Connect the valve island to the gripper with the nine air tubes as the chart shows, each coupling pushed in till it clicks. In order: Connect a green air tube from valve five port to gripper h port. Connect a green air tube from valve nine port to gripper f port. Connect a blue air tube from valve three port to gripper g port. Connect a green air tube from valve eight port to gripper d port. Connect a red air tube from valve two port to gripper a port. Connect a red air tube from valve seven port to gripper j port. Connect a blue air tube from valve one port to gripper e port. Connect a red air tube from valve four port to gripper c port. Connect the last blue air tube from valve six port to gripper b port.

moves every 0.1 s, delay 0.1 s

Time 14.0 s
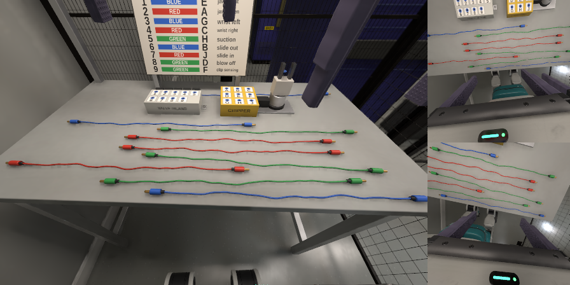C547 R547528293500600500600500503128e607483254 L486510305500600500600500503128e432470260

hold
R500498500 L500498500
R500493500e500493500 L500493500e500493500
R500487500e500486500 L500487500e500485500
R500481500e500481500 L500481500e500481500
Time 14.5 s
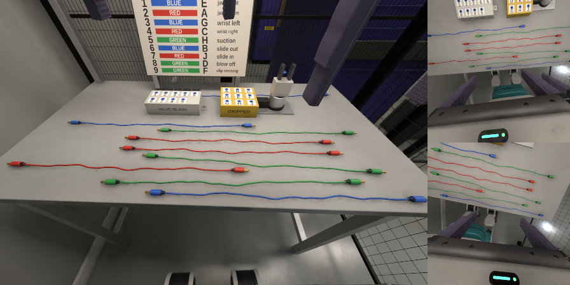C547 R547528293500600500600500503128e607483254 L486509305500600500600500503128e432469259

R500476500e499479500 L500476500e502480501
R500475500e499478500 L500475500e502480501
R500478500e500479500 L500478500e501480500
R500480500e500480500 L500481500e500480500
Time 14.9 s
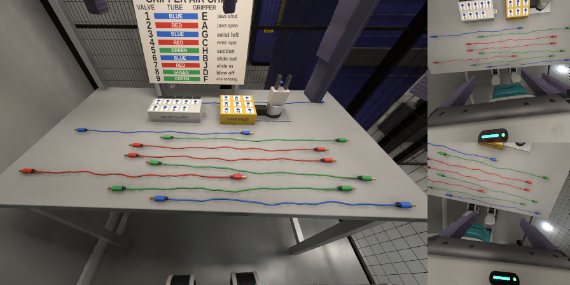C547 R547527293500600500600500503128e607483254 L486508305500600500600500503128e433471260

R500481500e500480500 L500481500e500480500
R500481500e500480500 L500480500e500480500
R500480500e500480500 L500480500e500480500
R500481500e500480500 L500481500e500480500
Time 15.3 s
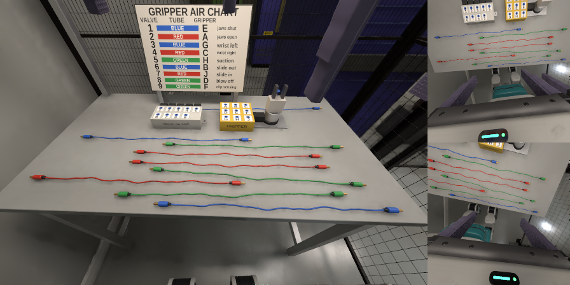C547 R547527293500600500600500503128e607483254 L486508305500600500600500503128e433471260

R500480500e500480500 L500481500e500480500
R500480500e500480500 L500480500e500480500
R500480500e500480500 L500480500e500480500
R500481500e500480500 L500481500e500480500
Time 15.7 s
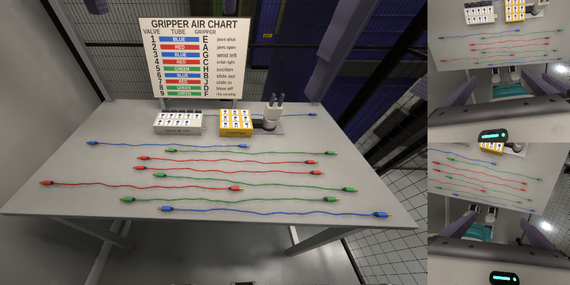C547 R547527293500600500600500503128e606482254 L486508305500600500600500503128e433469260

R500484500e501481501 L500484500e498480500
R500490500e502486501 L500490500e497484500
hold
R500500500
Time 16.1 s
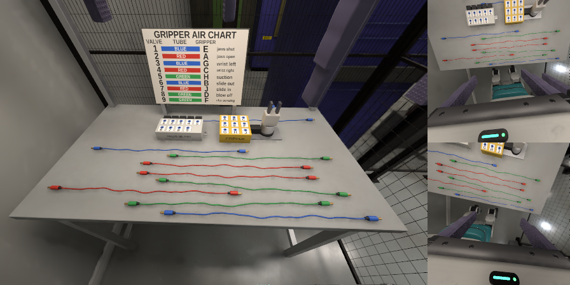C547 R547528293500600500600500503128e607483254 L486510305500600500600500503128e432470260

hold
hold
hold
B504500506
B511500516
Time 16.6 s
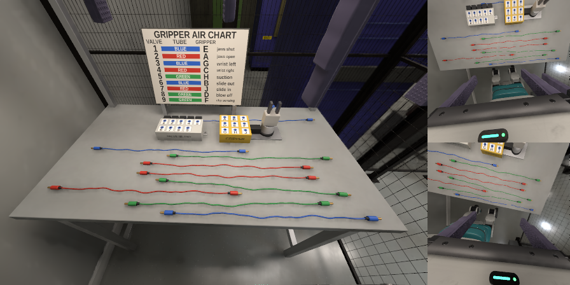C547 R547528293500600500600500503128e607483254 L486510305500600500600500503128e432470260

B515500522
B511500516
hold
hold
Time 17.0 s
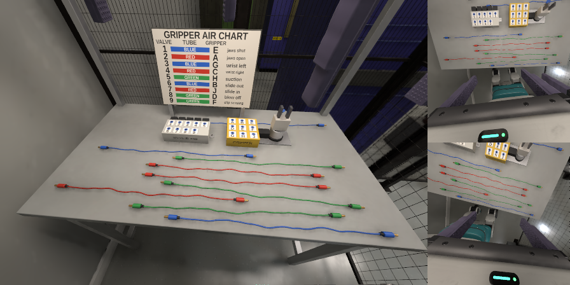C548 R547528293500600500600500503128e607483253 L486510305500600500600500503128e432469259

hold
hold
hold
hold
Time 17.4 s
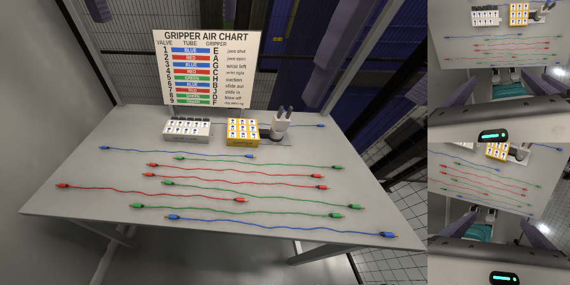C547 R547528293500600500600500503128e607483254 L486510305500600500600500503128e432470260

hold
hold
hold
hold
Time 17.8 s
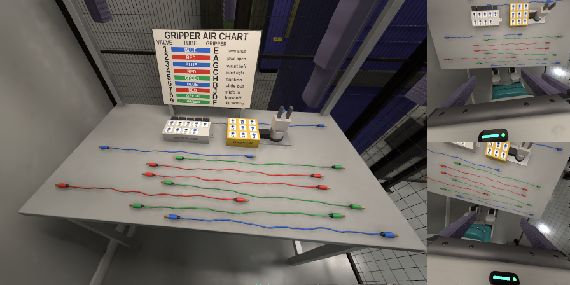C547 R547528293500600500600500503128e607483254 L486510305500600500600500503128e432470260

R499500499500500501500
R496501498499500502500
R491503497498499504500
R486504496497499507500
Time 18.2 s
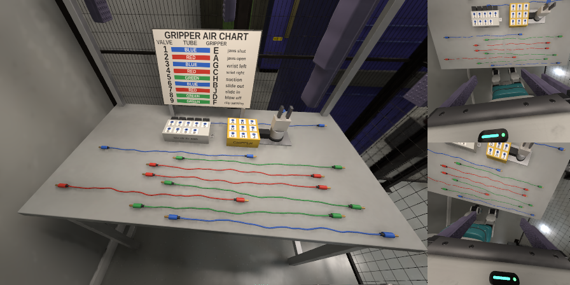C547 R546528293498600500600502503128e607483254 L486510305500600500600500503128e432470260

R483504495496499510500
R479504492495499512500
R475503490493499513500e507513510
R472500488492499515500e508516512
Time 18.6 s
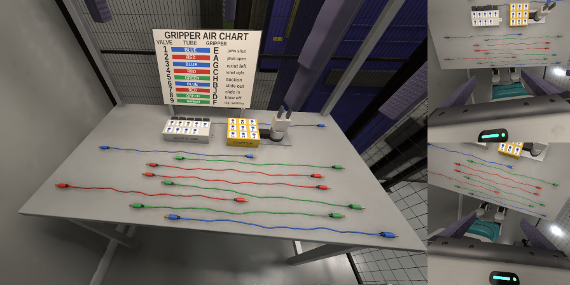C547 R538530290484599494599516504128e609486256 L486510305500600500600500503128e432470260

R470497486491500518500e510518511
R468493483489501520500e512519509
R468488482487501522500e512521509
R468481483486503523500e513524508
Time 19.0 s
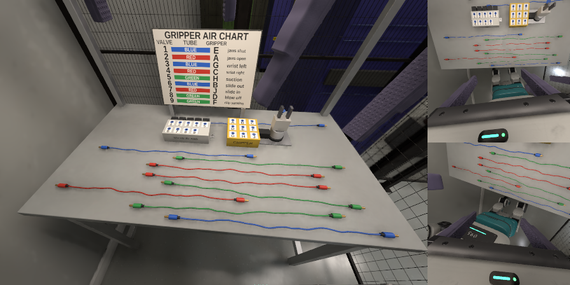C547 R525529284460589480591541500128e613493261 L486510305500600500600500503128e432470260

R470474484484504524500e513526507
R473468485482505525500e514528505
R477461489480507526500e515530503
R483454494477508527500e515531501
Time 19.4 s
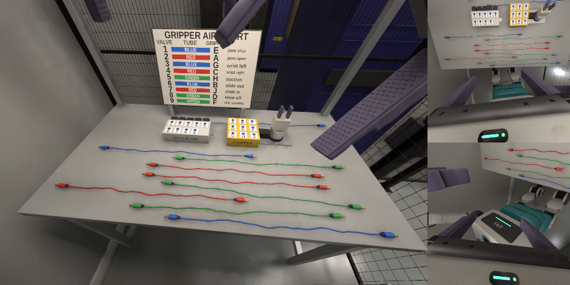C547 R512518277430562465570569482128e619504264 L486509305500600500600500503128e432470260

R490449500475510527500e515531497
R498447508474511526500e515532494
R506446517472512525500e514532492
R514448526470513524500e513529488
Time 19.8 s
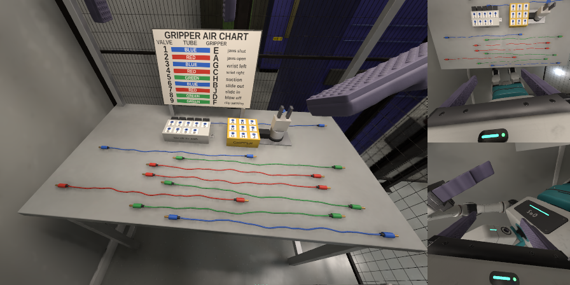C547 R507496277408516463535577446128e625518263 L486510305500600500600500503128e432470260

R522452534468513523500e513527484
R529459541467514523500e513527480
R535468549465515521500e513524476
R541478556463515520500e511520475
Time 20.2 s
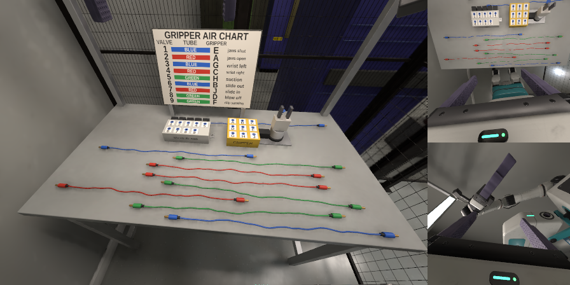C547 R514477289405475483501553415128e631530257 L486510305500600500600500503128e432469260

R544491561460515519500e509514474
R544506565456515519500e508508472
R541521565454514518500e507504477
R533537560453511516500e503502485
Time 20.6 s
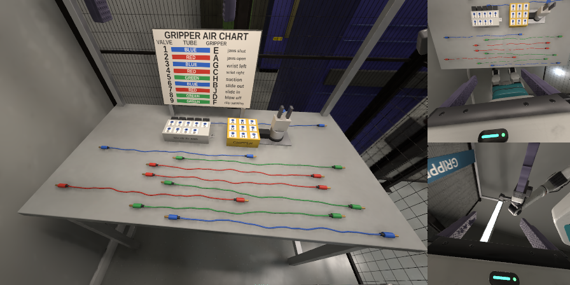C547 R533470314418450528472492404128e635536245 L486510305500600500600500503128e432470260

R522550552452507514500
R507559541452503512500
R491563529453500511500
R471565515455497508500e494499528 Le500500501
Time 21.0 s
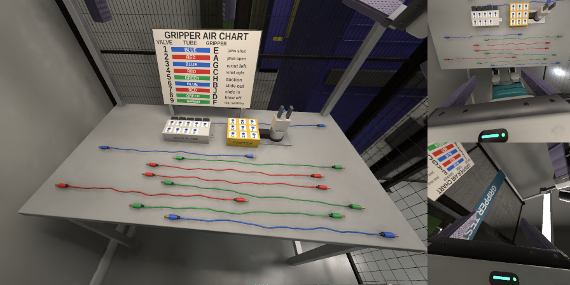C547 R544492341435476572472420448128e636537242 L486510305500600500600500503128e432470260

R456563500458493502500e490492535 Le500500501
R452557490464492496500e487487537
R457556484468494491500e484481536
R467559482470497487500e483476532
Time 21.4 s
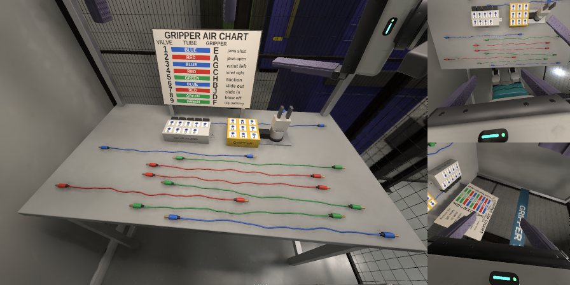C547 R530516343431514571479402499128e632535255 L486510305500600500600500503128e432469260

R481563482472501483500e483474527
R497564484475506480500e483472522
R513561486478510478500e483472517
R526555488480513478500e483472513
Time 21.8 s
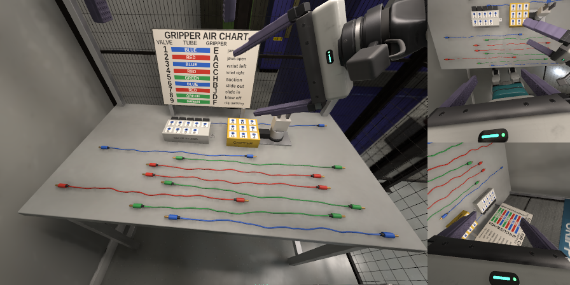C547 R518543336437556554460418540128e624524267 L486510305500600500600500503128e432470260

R536548490483516477500e484473510
R544539491487518477500e484473507
R550530491489519477500e483473505
R554522491491519477500e484474503
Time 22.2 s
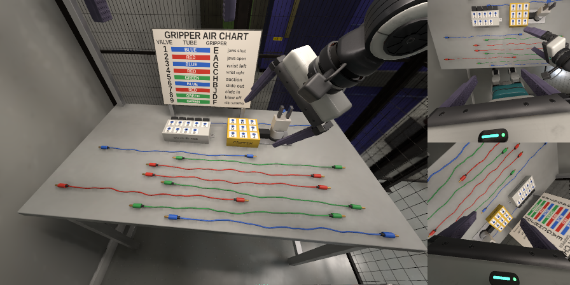C547 R531567330473586543450449570128e617512272 L486510305500600500600500503128e432470260

R558515489493520476500e484476502
R560508487495521476500e485478501
R561502483496521476500e486481501
R559498480495520477500e488485501
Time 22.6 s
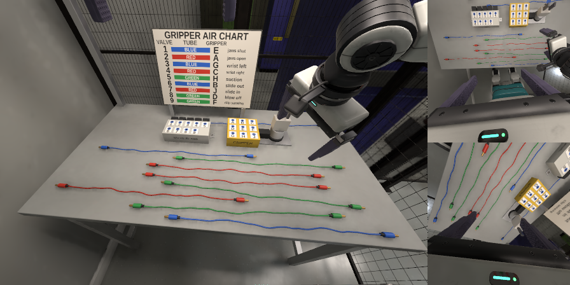C547 R559576325522592532464477591128e611501272 L486510305500600500600500503128e432470260

R552496478495518479500e490489502
R545494478496516481500e491493503
R538492479496513482500
R531491480496511484500
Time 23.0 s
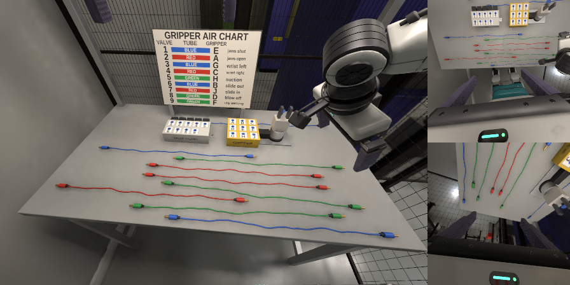C547 R583574316557581515486492599128e608497272 L486510305500600500600500503128e432470260

R525492482496509487500
R520492485497508489500
R516493488498506491500
R512494491498504493500
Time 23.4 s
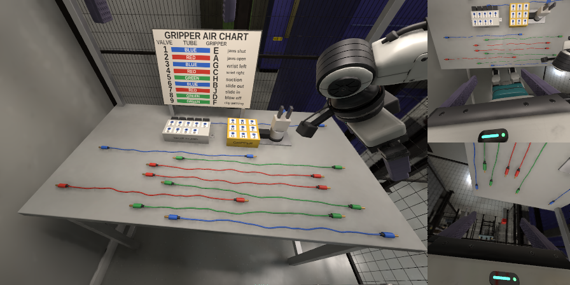C547 R595570308574568501500498600128e606496273 L486510305500600500600500503128e432470260

R508496494498503495500
R504497497
R501499499500501499500
hold
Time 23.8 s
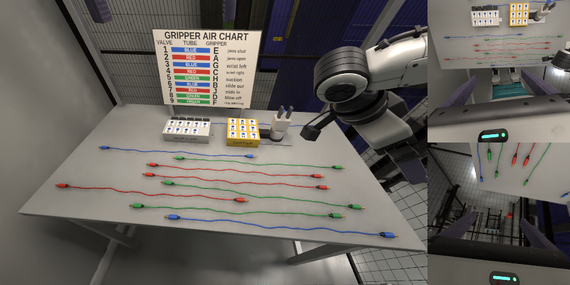C547 R599568305579562496505500600128e605495273 L486510305500600500600500503128e432470260

hold
hold
R501502502500500500460 L499504502499502501460
R503504505500500500460 L498509504498504502460
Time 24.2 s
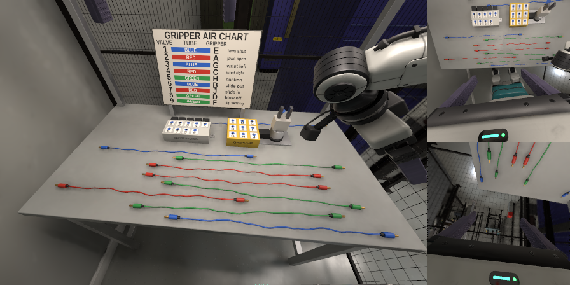C547 R599568305579561496506500600128e605495274 L486510305500600500600500503128e432470260

R505507508500500500460 L497515507497508503460
R506508509 L496520509496512505500
R506509509500499500460 L495523510494514506460
R506509509500499500460 L494524510494516506460
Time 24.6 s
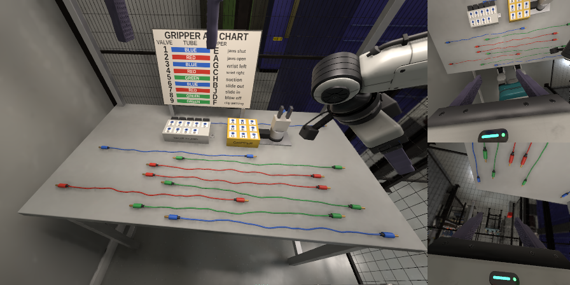C547 R601571308579561496506500600083e605497275 L484517308493600495599506488090e433472265

R506510510500500500465 L494526512494516506460
R506511510 L493529512494516507479
R507512510 L493532514494516507500
R508512510 L493533514494516507500
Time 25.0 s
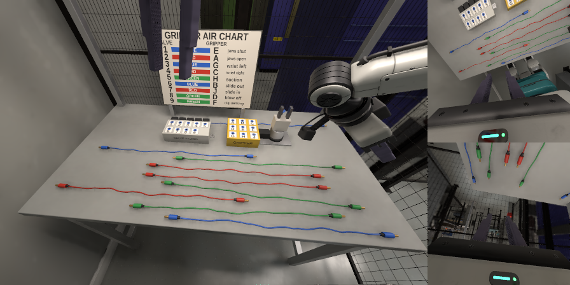C547 R604576312579561495506500600040e605500277 L481529313481598488592513463040e437479273

R507513510 L492535515495516507500e510515515
R507514511 L491536515495516507500e509515514
R507514511 L491538515494515506500e509518516
R507514511 L491539516494515506500
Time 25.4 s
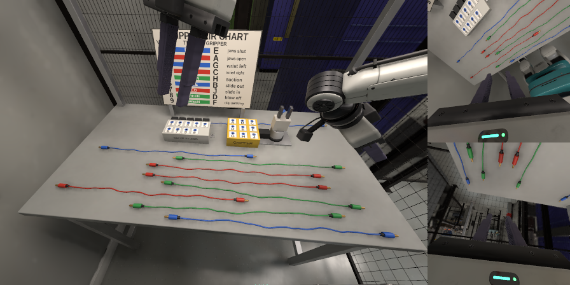C547 R607582317579561495506500600040e605503279 L477545320468594485578517441040e441486281

R507515511 L491539517495516507500
R507515511 L492539517495516507500
R507515510 L492540516494516506500e512522513
R507516510e505516504 L491540516494516506500e512521511
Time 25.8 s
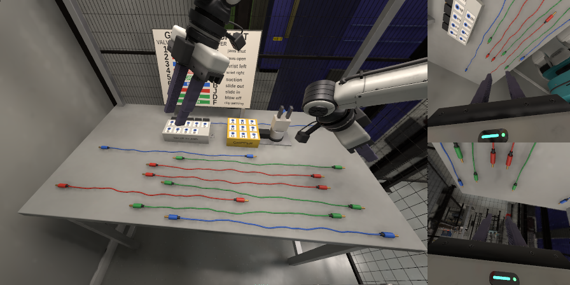C547 R611588322579561495506501600040e605507282 L474563327455588486560518422040e445496289

R507516510e506518504 L491539515495516506500
R507516510e505518504 L492538515495516506500
R505515510e505517503 L492537514494516507500
R505515508 L493536514494516507500
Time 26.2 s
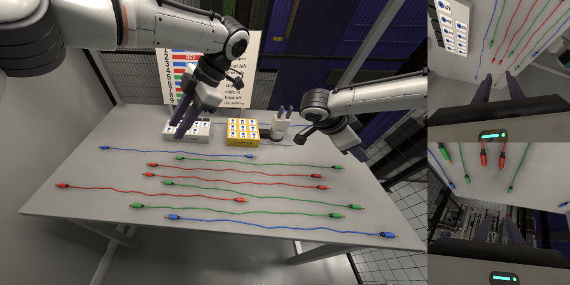C547 R613595326579561495506500600040e606514285 L470578333445583489540515410040e451506293

R506516508 L493535513495516506500
R505515508e502514503 L493533512495516506500
R504515507500499501500e505517501 L494531511494516507500
R504515506 L496530510494516506500e505525504
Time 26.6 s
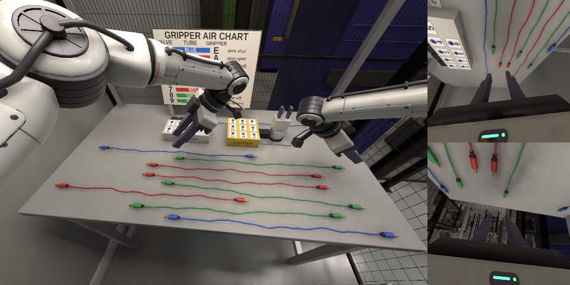C547 R616602330579561495506501600040e607521287 L466596340434575497513508401040e456518296

R504516505 L496530508495514505500e501527505
R503517504 L495529507497512504500e499526505
R502516503 L497524506498508503500e498524503
R501511502e500510502 L498517504
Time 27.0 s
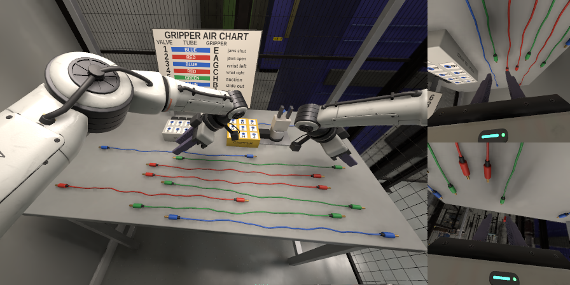C547 R618610332579562495505501600040e606526288 L465609343429570506492500400040e458529298

R500506501 L499508502500501500500
L500502500
hold
L500500500
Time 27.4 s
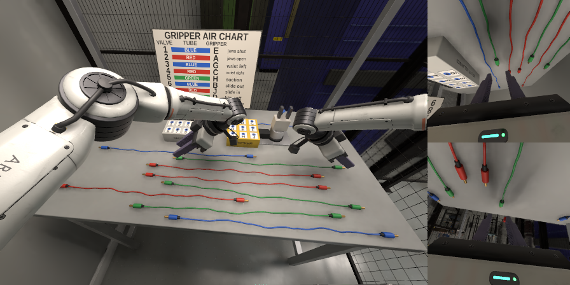C547 R618612332579562496505501600040e606529289 L464612344428570507491500400040e457534299

R500501500500500500482 L500501500500500500482
R500505501 L500505500
R500510501501501500500 L500511500500499500500
R500515501501502500500e499513502 L500516500
R501519501e500520502 L500518500500499500500
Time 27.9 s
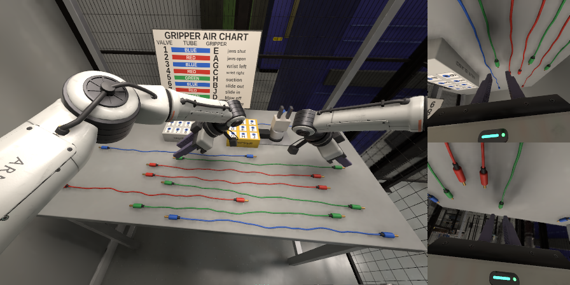C547 R618614333579562496506500600022e606530289 L464614344428570506491500400030e458536299

R501519501 L501518500e501519499
R500517500 L500517499500499500500
R499513500 L499514500
R500508500 L500508500
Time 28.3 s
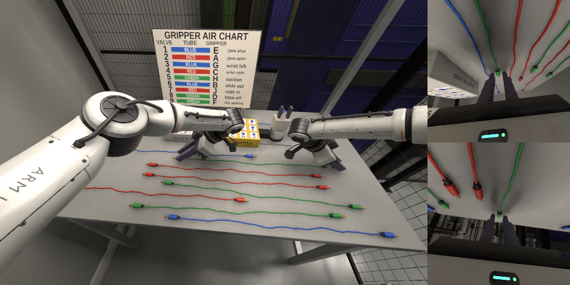C547 R618622333579562495507500600022e605537290 L464622344428569505493500400022e459543298

L501504500
hold
hold
R500503500500500500478 L501502500500500500478
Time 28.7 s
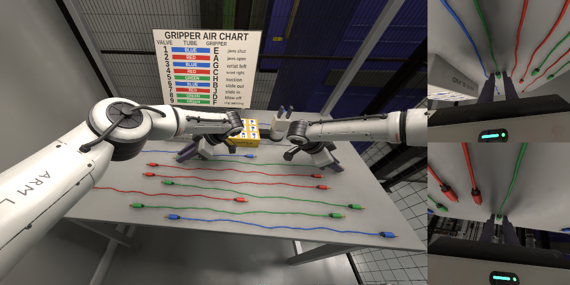C547 R618624333579561495507499600022e604538291 L464624344428569505493500400023e460545298

hold
R500503500500500501500
hold
hold
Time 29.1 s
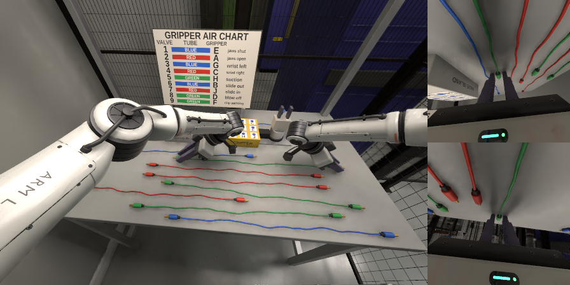C547 R618624333579561495507500600022e604538291 L464624344428569505493500400023e460545298

hold
hold
hold
R499496501501501502500 L501496501500500498500
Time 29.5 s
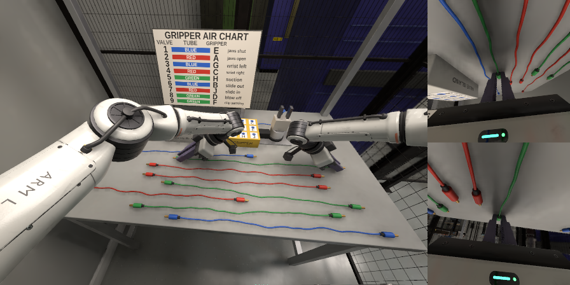C547 R618624333579561495507500600012e604538291 L464624344428569505493500400013e461545298

R497488502502501504500 L501488502501500496500
R492478503503503507500 L502478504502498492500
R486473505504504511500 L503473506502496488500
R482474507506505514500 L505474508502496485500
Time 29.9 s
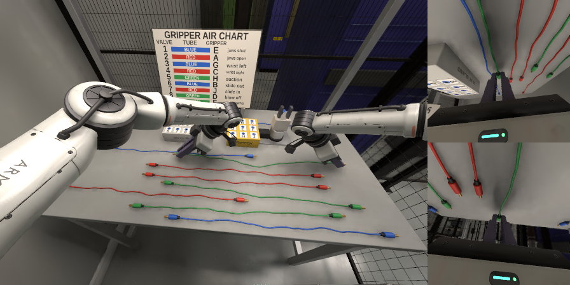C547 R615617334573568495510497599012e607534289 L465617345434575506495503400013e455539299

R478477508507506515500 L506477510502496484500
R474479510507506515500e506486493 L507479512502495483500e476479500
R471480512507506516500e503487495 L508480513503495483500e476482499
R468482513507506516500 L509481515503496483500
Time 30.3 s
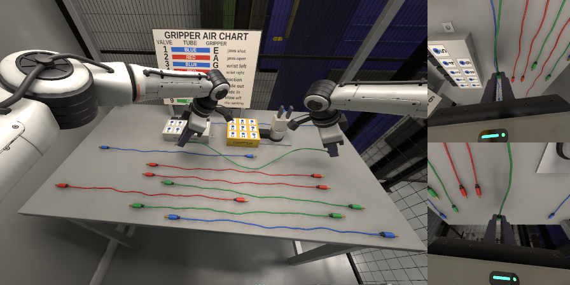C547 R605607338555583498520490597012e612528284 L468607350455589505503507400013e444529300

R465483513507507516500 L509483516503496483500
R463485514507507517500 L510485517503495482500
R461486515507506517500 L511486518504495482500
R460487516507505516500 L511488519504496483500
